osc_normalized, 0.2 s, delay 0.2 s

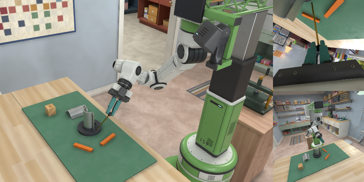R 704 -96 160, 72 27 -64, -65 60 -48, 12. Base. Camera 1248 676 840, -57 -64 -51, -77 63 7

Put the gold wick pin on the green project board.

[0.033, 0.128, -0.083, -0.351, -0.065, 0.323, 0.99, 0.000, 0.000, 0.000]
